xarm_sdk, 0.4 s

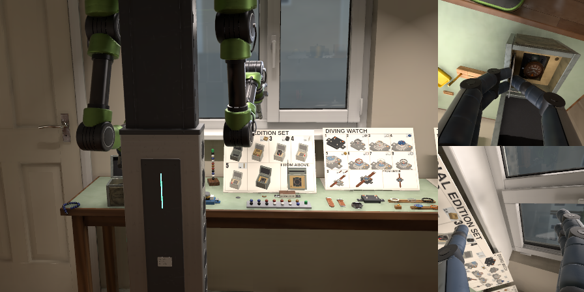R 563 -315 411, 91 -18 -36, 35 -7 93, 126, tips 0 -75 146, 12 74 147, -12 74 147. L 321 237 137, 17 -4 -98, -15 99 -7, 0, tips 0 8 145, 12 -6 147, -12 -7 146. Base. Camera -1512 -294 656, 97 8 -21, 8 -100 -2
right.set_servo_cartesian([562.7, -315.4, 411.2, 111.2, -0.2, 78.6])
right.set_gripper_position(850)
right.move_thumb(0.0, -74.9, 145.6)
right.move_index(11.5, 73.7, 146.7)
right.move_middle(-11.5, 73.7, 146.7)
left.set_servo_cartesian([321.3, 237.5, 137.3, -176.0, 9.2, -170.8])
left.set_gripper_position(0)
left.move_thumb(0.0, 7.9, 144.6)
left.move_index(11.5, -6.0, 146.5)
left.move_middle(-11.5, -7.0, 145.9)
base.move(0.0, 0.0, 0.0)

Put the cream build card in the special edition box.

right.set_servo_cartesian([562.5, -315.4, 411.3, 111.2, -0.2, 78.6])
right.move_index(11.5, 73.6, 146.8)
right.move_middle(-11.5, 73.6, 146.7)
left.set_servo_cartesian([325.3, 237.7, 134.2, -176.0, 2.9, -170.9])
left.set_gripper_position(1)
left.move_thumb(0.0, 1.3, 141.7)
left.move_index(11.5, 0.3, 144.0)
left.move_middle(-11.5, -2.0, 143.9)
base.move(0.0, 0.1, 0.0)
